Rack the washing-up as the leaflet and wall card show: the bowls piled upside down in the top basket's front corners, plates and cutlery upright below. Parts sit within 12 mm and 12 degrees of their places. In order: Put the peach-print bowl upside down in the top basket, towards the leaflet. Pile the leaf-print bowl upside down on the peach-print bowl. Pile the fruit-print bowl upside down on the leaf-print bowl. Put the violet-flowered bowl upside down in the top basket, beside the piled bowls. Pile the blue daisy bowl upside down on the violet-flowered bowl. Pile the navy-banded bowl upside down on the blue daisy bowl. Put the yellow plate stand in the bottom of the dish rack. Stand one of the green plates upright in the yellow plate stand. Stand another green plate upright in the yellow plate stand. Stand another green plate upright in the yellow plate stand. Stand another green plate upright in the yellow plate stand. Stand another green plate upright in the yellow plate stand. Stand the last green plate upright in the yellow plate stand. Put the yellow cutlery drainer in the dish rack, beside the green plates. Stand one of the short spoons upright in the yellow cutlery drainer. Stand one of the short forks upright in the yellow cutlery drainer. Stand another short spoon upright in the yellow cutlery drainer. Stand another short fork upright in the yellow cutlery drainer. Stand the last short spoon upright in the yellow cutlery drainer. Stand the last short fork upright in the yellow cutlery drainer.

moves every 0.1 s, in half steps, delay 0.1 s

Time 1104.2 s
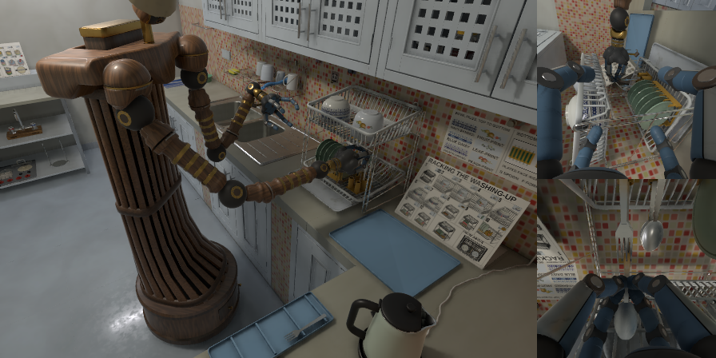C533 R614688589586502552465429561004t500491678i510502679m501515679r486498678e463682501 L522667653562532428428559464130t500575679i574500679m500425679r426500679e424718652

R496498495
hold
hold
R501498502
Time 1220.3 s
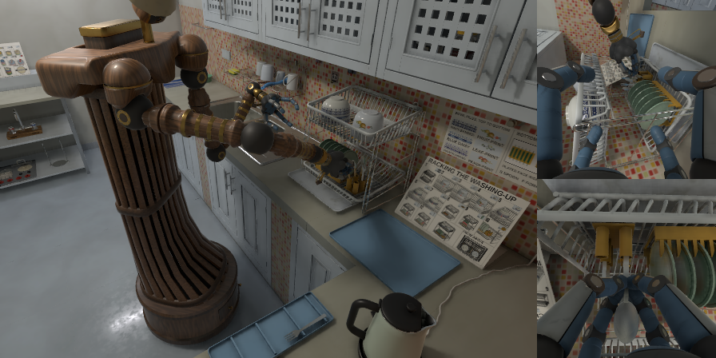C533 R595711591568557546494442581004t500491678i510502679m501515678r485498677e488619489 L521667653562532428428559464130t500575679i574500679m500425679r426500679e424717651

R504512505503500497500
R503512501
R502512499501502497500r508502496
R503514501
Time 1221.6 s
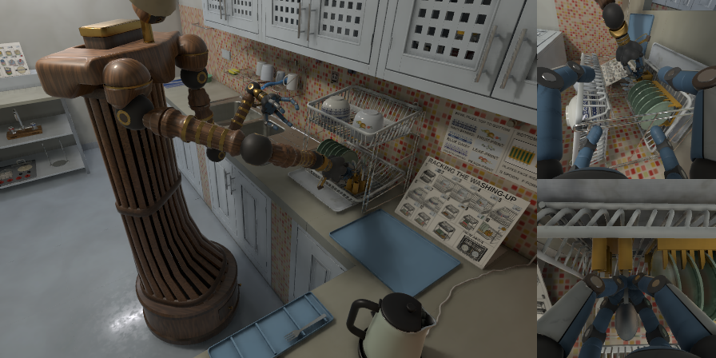C533 R597717592569555547493440580005t500490678i510502679m501515679r485497678e487628490 L521667653562532428428559464130t500575679i574500679m500425679r426500679e424717651

Rt500498500i501500500m500501500r498500500
Rt500498500i502500500m500502500r498500500
Rt500498500i502500500m500502500r498500500
Rt500492499i509499499m500506499r493501500
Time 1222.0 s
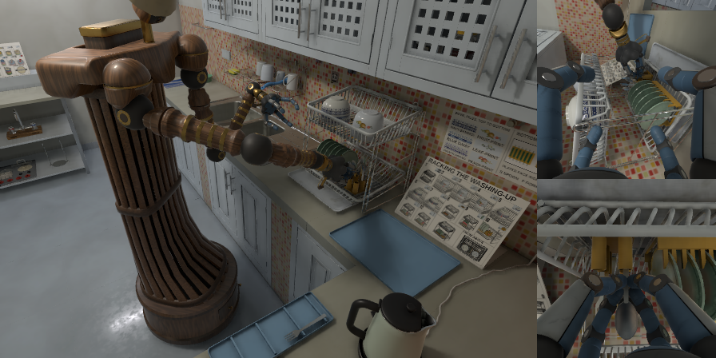C533 R597717592569555547493440580010t500488679i513502679m501518679r482497678e487628490 L522667653562532428428559464130t500575679i574500679m500425679r426500679e424717651

Rt500489500i512499500m499509500r490502501
Rt500490500m499507500r492502501
Ri506499501m499503501r496502501
Ri502499500r501501500
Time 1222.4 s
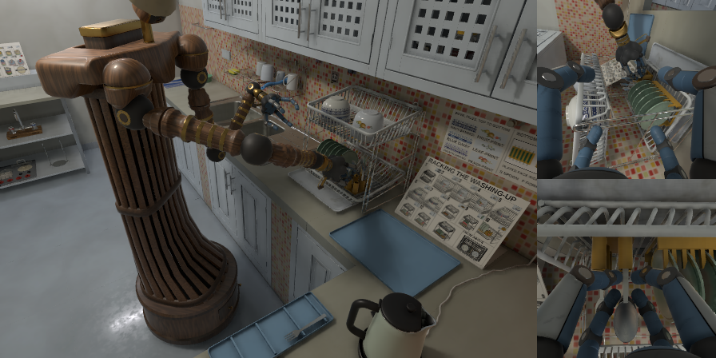C533 R597717592569555547493440580029t500476678i524501679m500525679r474500679e487628490 L522667653562532428428559464130t500575679i574500679m500425679r426500679e424717651

hold
Rr502500500
R496498499
R495500498
R492500496501500497500
R492500495502500495500
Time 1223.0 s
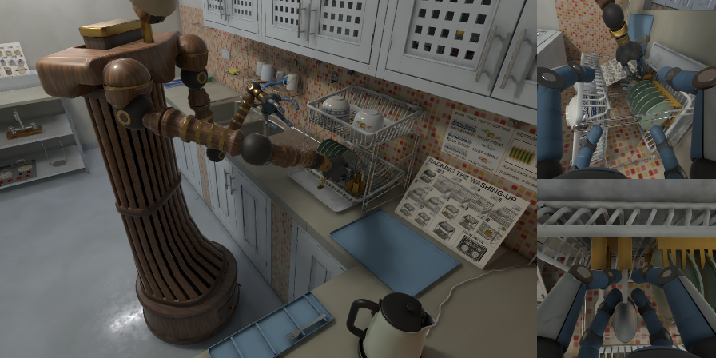C533 R597717592569555547493440580028t500476678i524500679m500524679r476500679e487630489 L522667653562532428428559464130t500575679i574500679m500425679r426500679e424717651

R492500495504500494500
R492498495504502494500
R494498494504502492500
R495498493
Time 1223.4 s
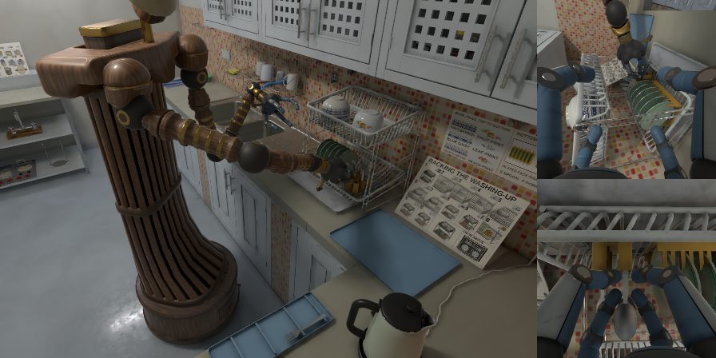C533 R595717591572551548491439578028t500476678i524500679m500524679r476500679e484637485 L521667653562532428428559464130t500575679i574500679m500425679r426500679e424717651

R495500498503500497500
hold
hold
hold
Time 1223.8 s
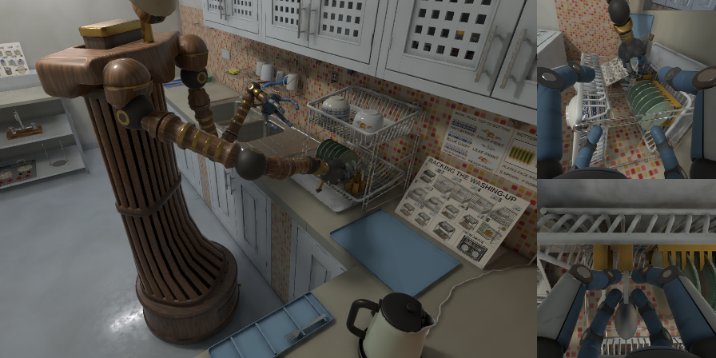C533 R595718591573549548490438578028t500476678i524500679m500524679r476500679e482639484 L522667653562532428428559464130t500575679i574500679m500425679r426500679e424717651

hold
R499494496
Rt500502500i497500500m500497500r502500500
R499494496t500504500i495500500m500494500r505500500
Ri495500500
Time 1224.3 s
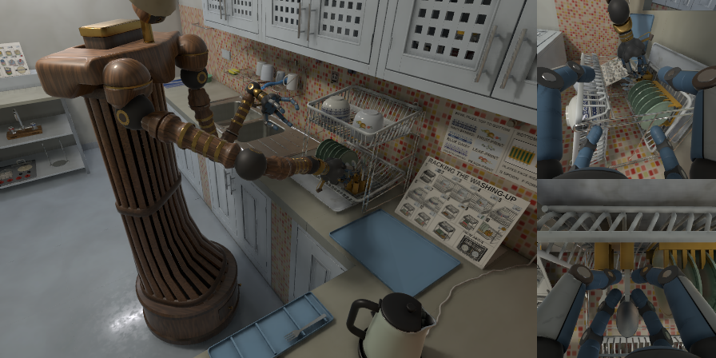C533 R595717591573548548490438578026t500477679i523500679m500523679r476500679e482639484 L522667653562532428428559464130t500575679i574500679m500425679r426500679e424717651

Rt500504500i494500499m500494499r505500500
Rt500504501i494500500m500494500r505500500
Rt500504500i495500500m500494500r505500500
Rt500505500i495500500m500499500r505500500
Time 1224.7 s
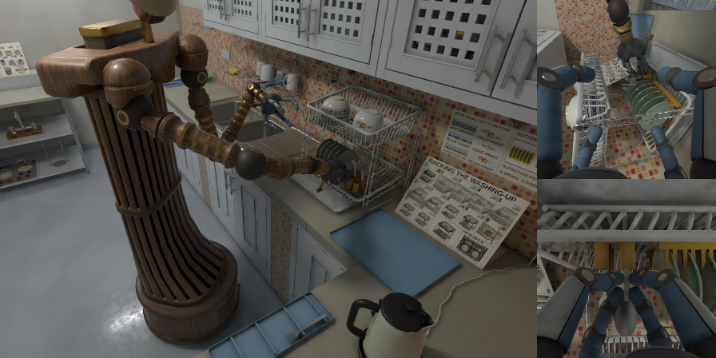C533 R595717591573548548490438578015t500482679i516500679m500517680r482500679e482639484 L521667653562532428428559464130t500575679i574500679m500425679r426500679e424717651

Rt500506500i494500500r500501500
Rt500505500i494500500
Rt500505500i494500500r499501499
Rt500506499i494499499
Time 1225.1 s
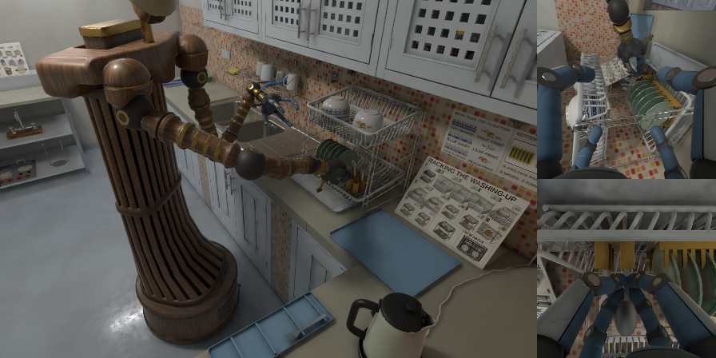C533 R595717590573548548490438578010t500488679i511501680m501517680r482500680e482639484 L522667653562532428428559464130t500575679i574500679m500425679r426500679e424717651

Rt500503499i496499498m499497499r503500499
Rt500504497i492499495m499493497r507500497
Rm500492496r508500496
Rt500505497i491498495m500492496r508501496
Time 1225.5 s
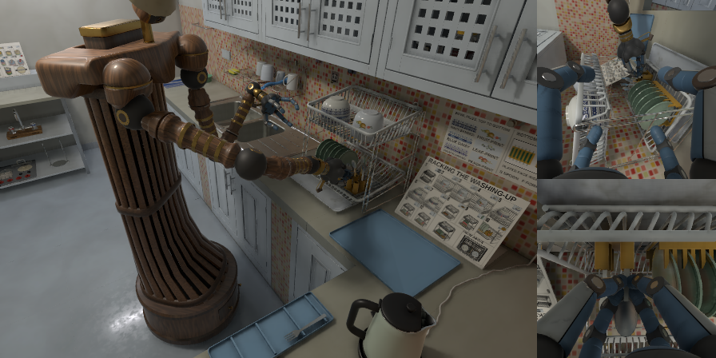C533 R595717591573548548490438578007t500490679i510502680m500516679r483499679e482639484 L521667653562532428428559464130t500575679i574500679m500425679r426500679e424717651

Rr507501497
R497498497
hold
R496498499
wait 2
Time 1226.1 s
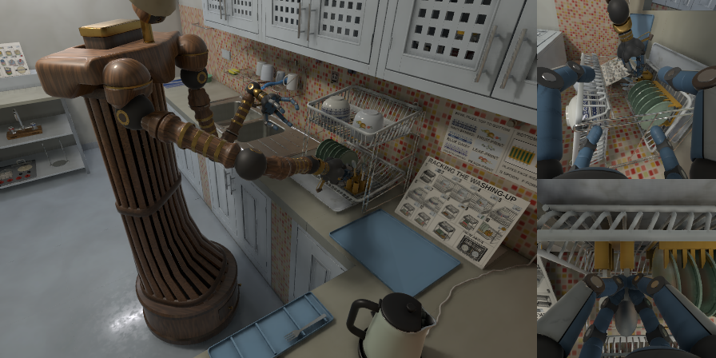C533 R595717591573548548490438578006t500490679i510502680m501516679r485499679e482639484 L521667653562532428428559464130t500575679i574500679m500425679r426500679e424717651

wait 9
R499500496
hold
R497498497
hold
hold
hold
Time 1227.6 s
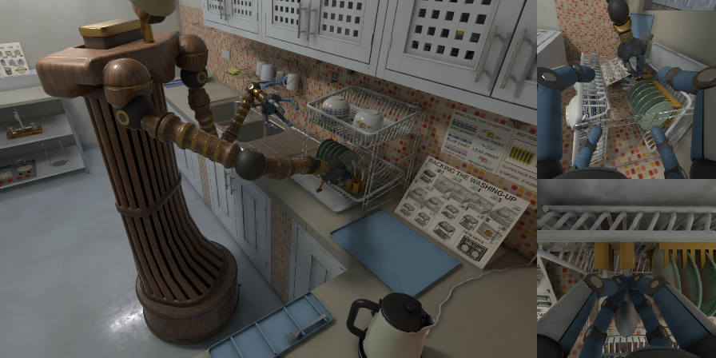C533 R595717590573548548490438578006t500490679i510502680m501516679r485499679e482639484 L521667653562532428428559464130t500575679i574500679m500425679r426500679e424717651

R498494501497500503500t500506497i489498495m499491496r508501496
R501488502496500506500t500508495i486498492m499487493r512501494
R501486504494500506500t500509495i485498491m499487493
R501486502494500506500m499487493r512502494e522444526
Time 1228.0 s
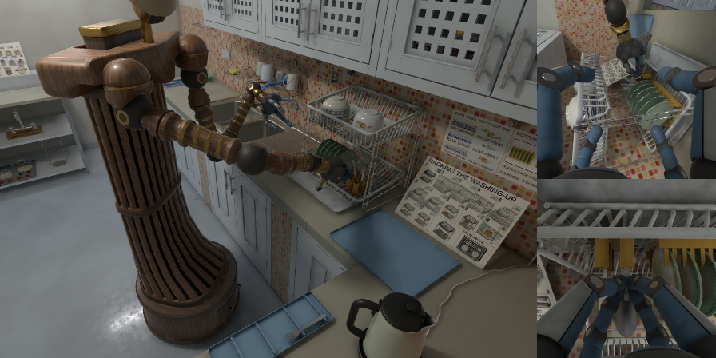C533 R596716591571552547492440579005t500491679i509502680m501515679r486498678e485632486 L522667653562532428428559464130t500575679i574500679m500425679r426500679e424717651

R498484501e515452518
R497484499497500503500e512468515
R497482499e509478512
R495484498498502501500i486498492e505484507
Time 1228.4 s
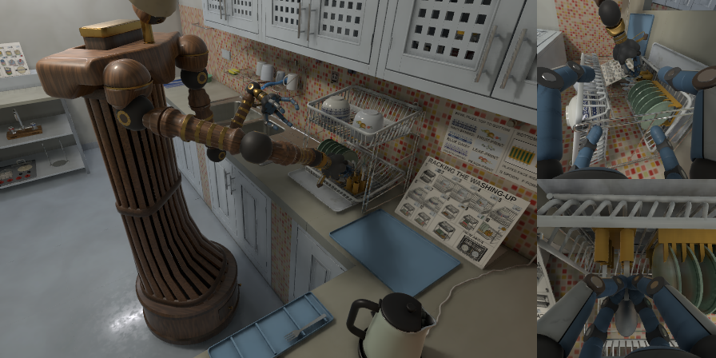C533 R596713591570555545494441581005t500491679i509502680m501515679r486498678e487625488 L522667653562532428428559464130t500575679i574500679m500425679r426500679e424718652

R496482499e505488507
R496484501e505492507
Re502494506
hold
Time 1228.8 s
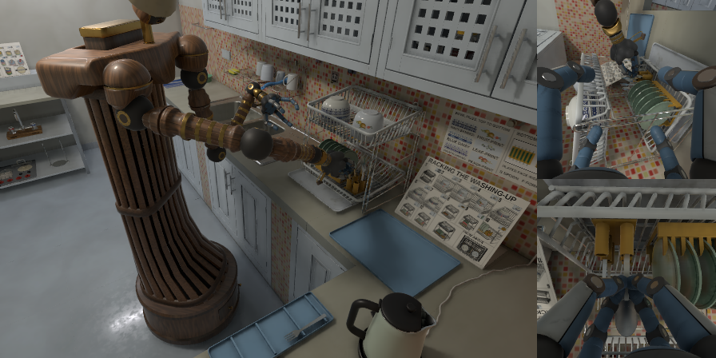C533 R596710591570555545494442581005t500491679i509502680m501515679r486498678e488622488 L521667653562532428428559464130t500575679i574500679m500425679r426500679e424718652

hold
hold
hold
R495494498501502497500t500510494i483498490m499485491r513502492
R494490496t500514492i478498486m499479488r519502489
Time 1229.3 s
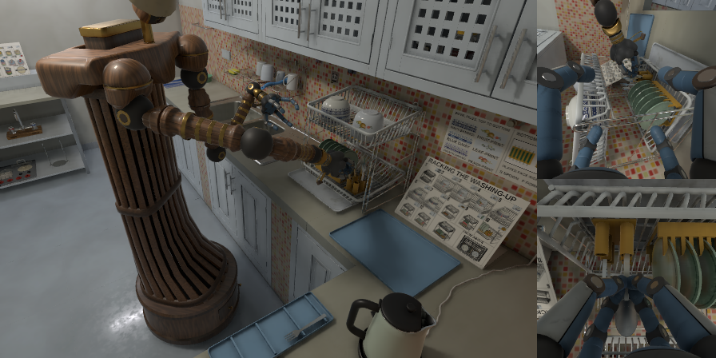C533 R596710591571555544494442581005t500491679i509502680m501515679r486498678e487623487 L522667653562532428428559464130t500575679i574500679m500425679r426500679e424717651

R494490496i477498485m499479487r519502488
R494488496501500497500m499479487r519502488
R492490496503500497500t500514491
R492490496
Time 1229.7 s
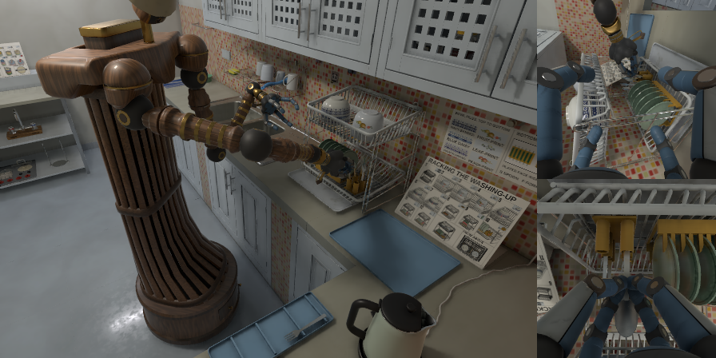C533 R595708591572554544494441581004t500491678i509502679m501515679r487498678e486624485 L521667653562532428428559464130t500575679i574500679m500425679r426500679e424717651

R494490496501500497500
R495490498
hold
hold
